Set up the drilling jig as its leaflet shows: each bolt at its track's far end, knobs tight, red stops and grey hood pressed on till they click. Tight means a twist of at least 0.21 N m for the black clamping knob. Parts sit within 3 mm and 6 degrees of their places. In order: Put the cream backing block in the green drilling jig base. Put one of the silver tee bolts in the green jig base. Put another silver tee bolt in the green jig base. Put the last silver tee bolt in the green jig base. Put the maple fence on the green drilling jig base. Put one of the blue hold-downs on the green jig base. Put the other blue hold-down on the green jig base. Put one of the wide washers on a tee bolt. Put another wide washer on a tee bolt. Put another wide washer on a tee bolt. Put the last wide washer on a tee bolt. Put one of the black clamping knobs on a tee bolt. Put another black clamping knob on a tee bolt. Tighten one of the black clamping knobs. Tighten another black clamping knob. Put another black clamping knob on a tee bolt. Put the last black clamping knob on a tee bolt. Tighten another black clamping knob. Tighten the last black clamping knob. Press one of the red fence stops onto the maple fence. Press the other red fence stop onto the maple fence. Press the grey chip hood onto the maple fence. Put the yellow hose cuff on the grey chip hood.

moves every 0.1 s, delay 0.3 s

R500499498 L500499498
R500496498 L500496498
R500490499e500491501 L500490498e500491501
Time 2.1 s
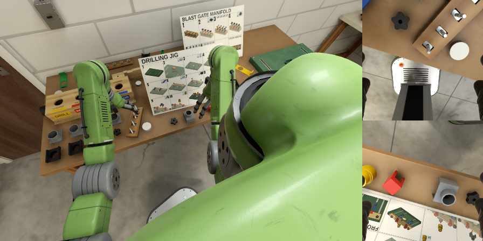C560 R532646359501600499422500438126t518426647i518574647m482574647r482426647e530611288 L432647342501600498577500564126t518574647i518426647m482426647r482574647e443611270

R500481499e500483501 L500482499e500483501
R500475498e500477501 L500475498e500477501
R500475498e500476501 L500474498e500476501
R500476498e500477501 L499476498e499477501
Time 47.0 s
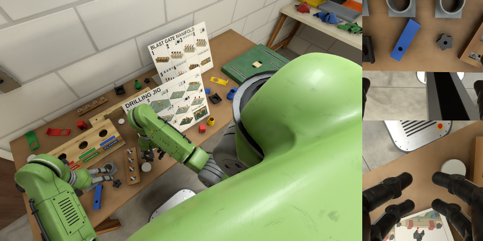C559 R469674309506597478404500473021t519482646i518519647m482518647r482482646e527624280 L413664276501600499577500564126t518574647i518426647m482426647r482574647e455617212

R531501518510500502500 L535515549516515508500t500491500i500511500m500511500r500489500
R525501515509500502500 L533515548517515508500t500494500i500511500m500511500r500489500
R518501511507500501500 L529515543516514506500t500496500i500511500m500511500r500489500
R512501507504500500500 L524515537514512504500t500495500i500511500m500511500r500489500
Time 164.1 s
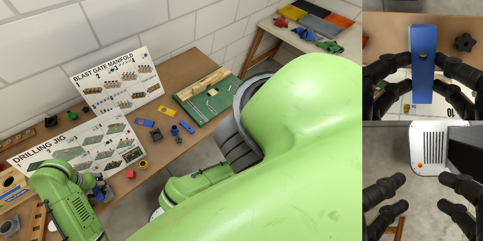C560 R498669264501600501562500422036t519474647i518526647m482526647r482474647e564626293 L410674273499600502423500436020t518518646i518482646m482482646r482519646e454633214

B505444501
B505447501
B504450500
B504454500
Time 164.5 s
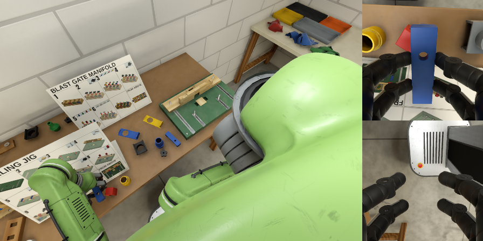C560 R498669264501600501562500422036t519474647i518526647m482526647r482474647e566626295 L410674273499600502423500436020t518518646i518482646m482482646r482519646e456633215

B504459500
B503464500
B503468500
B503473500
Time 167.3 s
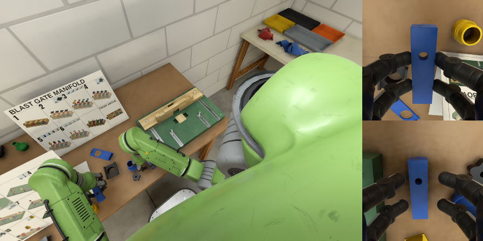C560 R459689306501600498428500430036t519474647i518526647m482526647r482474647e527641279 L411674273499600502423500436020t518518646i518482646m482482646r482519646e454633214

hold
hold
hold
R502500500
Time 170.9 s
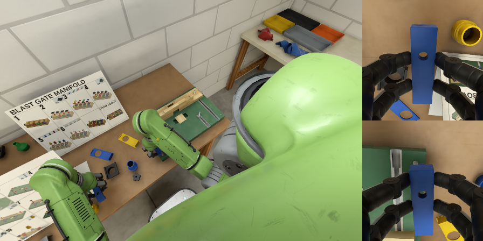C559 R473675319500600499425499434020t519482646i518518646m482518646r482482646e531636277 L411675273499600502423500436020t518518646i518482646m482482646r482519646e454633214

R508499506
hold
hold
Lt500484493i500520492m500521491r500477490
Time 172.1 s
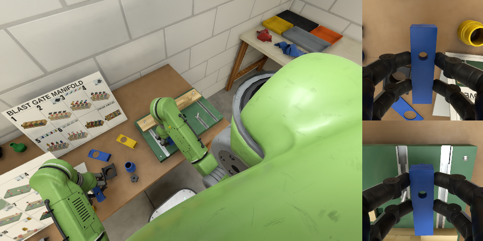C559 R485674330501600500422501437020t519482646i518518646m482518646r482482646e533635277 L412675274500600502423501436020t518518646i518482646m482482646r482518646e456633215

B497441498
B497438498
B497438498
B498439499
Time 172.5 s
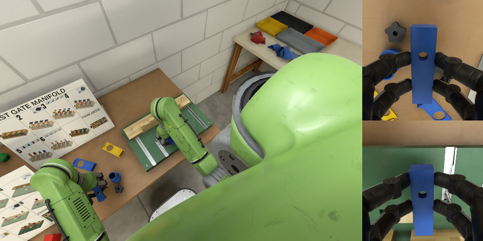C559 R485674330501600499422500437020t519482646i518518646m482518646r482482646e531635276 L411674273499600502423500436020t518518646i518482646m482482646r482518646e454633214

B498441499
B498445498
B498451498
B498459499
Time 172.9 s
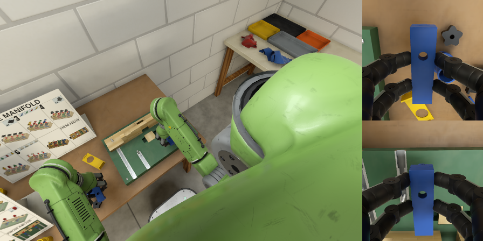C560 R484674330501600499422500437020t519482646i518518646m482518646r482482646e531635275 L410674273499600502423500436020t518518646i518482646m482482646r482518646e454633214

B498467499
B499477499
B500487499
hold
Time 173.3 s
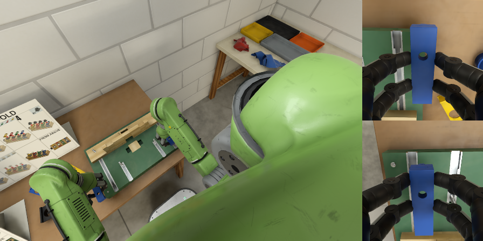C560 R484674329500600499422500437020t519482646i518518646m482518646r482482646e530635274 L410674272499600501423500436020t518518646i518482646m482482646r482518646e453633213

hold
hold
hold
hold
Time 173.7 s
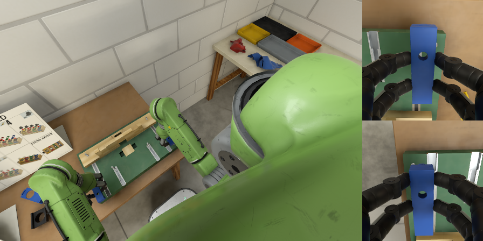C560 R484674329501600499422500437020t519482646i518518646m482518646r482482646e530635275 L410674272499600502423500436020t518518646i518482646m482482646r482518646e453633213

hold
R489498499 L505497515
R473498497e489497512 L507497530
R460499496e483496517 L507499545
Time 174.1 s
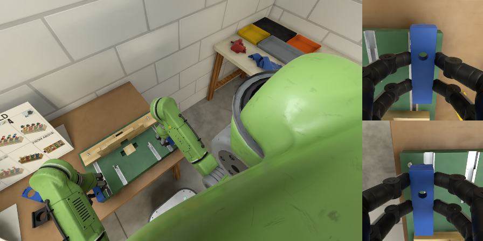C559 R485674330501600499422500437020t519482646i518518646m482518646r482482646e532635276 L411675273499600502423500436020t518518646i518482646m482482646r482518646e455633214

R454500496501501500500 L508503552500500500500
R457501497 L509503550500501500500
R465503497 L509503542
R478507497 L507506526
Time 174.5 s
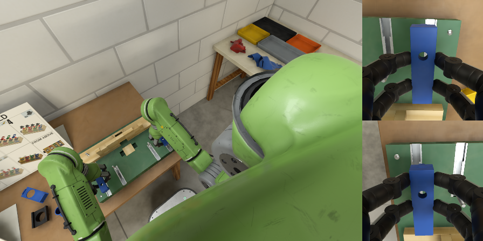C559 R474674329501600499422501438020t519482646i518518646m482518646r482482646e526634280 L412674284499600501423500436020t518518646i518482646m482482646r482518646e449633222

R490508497 L505509511
R497506498 L503506502
L501502500
R500500499
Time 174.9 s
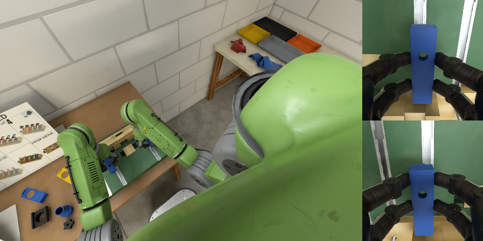C560 R460676327502600500421501438020t519482646i518518646m482518646r482482646e519635285 L416677302499600500422499437020t518518646i518482646m482482646r482518646e445634234

hold
hold
hold
hold
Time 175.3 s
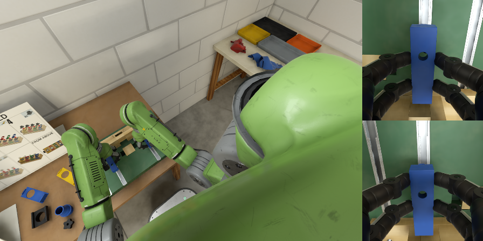C560 R459677327501600500421501438020t519482646i518518646m482518646r482482646e518635286 L416678303499600501422500437020t518518646i518482646m482482646r482518646e445634235

hold
R501500498
R500501498 L501501498
R500501499
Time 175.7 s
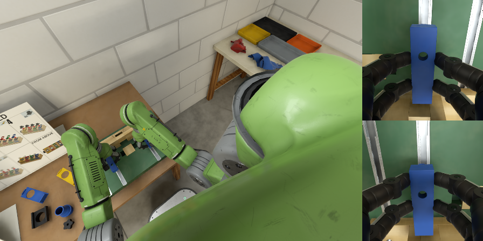C560 R459678327501600500421501438020t519482646i518518646m482518646r482482646e518635285 L416678303499600501422500437020t518518646i518482646m482482646r482518646e445634235

L501500499
hold
hold
R500501499500501501500 L499500499
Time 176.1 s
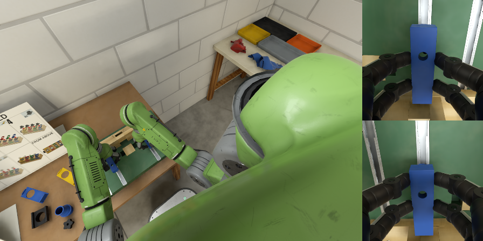C560 R459678327501600500421501438020t519482646i518518646m482518646r482482646e518636285 L416679303499600501422500437020t518518646i518482646m482482646r482518646e445634234

R500503499 L498502498
R500504499 L499504498
R500504499 L500505499
R500505499 L500505499
R501506500 L500506499
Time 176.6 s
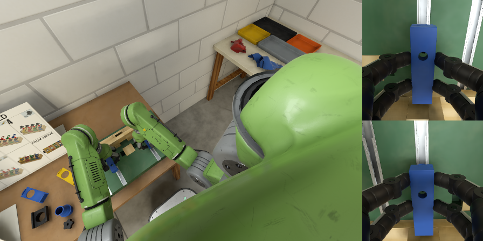C560 R458679327500600500421500439020t519482646i518518646m482518646r482482646e518636285 L416679302499600501422500437020t518518646i518482646m482482646r482518646e445635234

R501509500 L501508499
R501511499 L501511500
R501512499 L501512500
R500511499 L501512499
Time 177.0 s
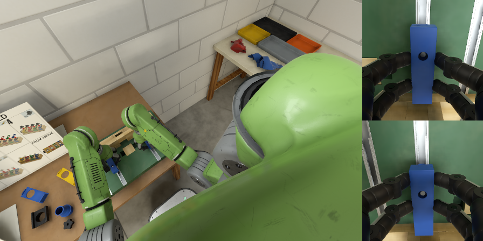C560 R458683327500600500421500439020t519482646i518518646m482518646r482482646e519637285 L415683302499600501422500437020t518518646i518482646m482482646r482518646e445636234

R500508500 L500510498
R500505500 L500507499
hold
R501501499
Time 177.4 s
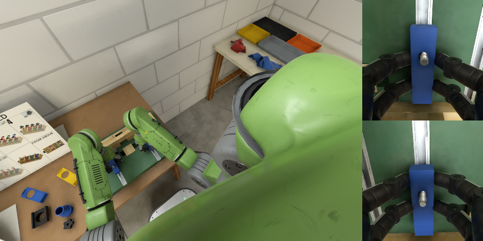C560 R458687327500600500421500439020t519482646i518518646m482518646r482482646e519638284 L415688302499600501422500437020t518518646i518482646m482482646r482518646e445637233

R501500499 L500500499
hold
R501500499499500500500t500512495i500482493m500482493r500518493 Lt500488495i500516494m500516494r500482493
Rt500504499i500494498m500494498r500506498 Lt500496498i500506498m500506498r500494498
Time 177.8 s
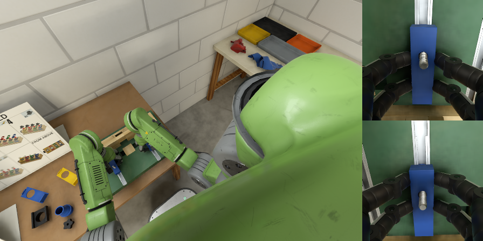C560 R458688327500600500421500439020t519482646i518518646m482518646r482482646e519639284 L415689303499600501422500437020t518518646i518482646m482482646r482518646e445637233

Rt500499500i500501500m500501500r500499500 Lt500501500i500499500m500499500r500501500
Rt500499500i500501500m500501500r500499500 Lt500501500i500499500r500501500
Rt500498500i500501500m500501500r500499500 Lt500502500i500499500m500499500r500502500
Rt500498500i500502500m500502500r500498500 Lt500502500i500498500m500498500r500502500
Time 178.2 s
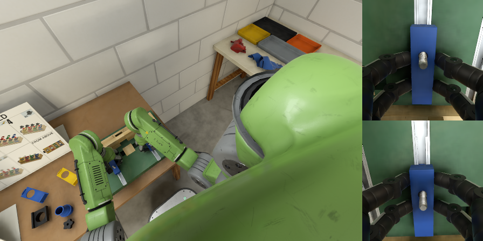C560 R458688327500600499421500439023t519480646i518519646m482519646r482481646e519639285 L415689303499600502422500437023t518519646i518481646m482481646r482519646e445637233

Rt500496500i500504500m500504500r500496500 Lt500504500i500496500m500495500r500504500
Rt500497500 Lt500504500i500495500m500495500r500504500
Rt500498500i500503500m500503500r500497500 Lr500504500
Rt500499500i500502500r500498500 Lt500502500
R501497499t500499500i500502500m500502500 L501498499
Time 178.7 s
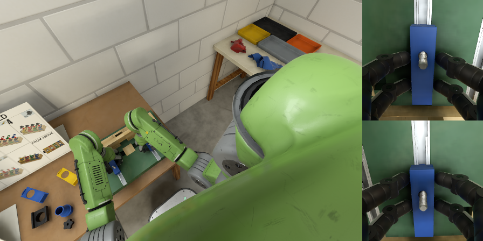C560 R458688327500600499421500439030t519477646i518523646m482523646r482477646e519639284 L415689302499600501422500437030t518523646i518477646m482477646r482523646e445637233

R501489499t500499500 L501489499
R503479501500502500500r500499500 L503481496500498500500
R509469508500513500500t500499500 L515479483500494500500
R515461515500525500500 L529483469500489500500
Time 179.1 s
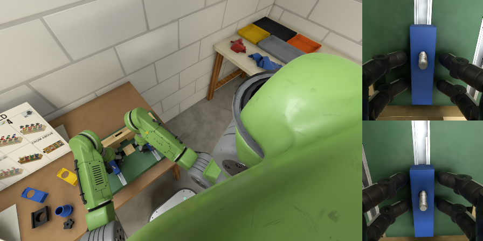C560 R458688327500600499421500439034t519475646i518525646m482525646r482475646e519638284 L415689302499600501422500437035t518525646i518474646m482474646r482526646e445637233

R521457520500533500500 L538485460500485500500
R523456522500536499500e498473509 L541486456499483500500
R521461521500533499500e499468508 L542485454499483499500
R517468518500527499500e500471507 L542486453499483499500e509491451
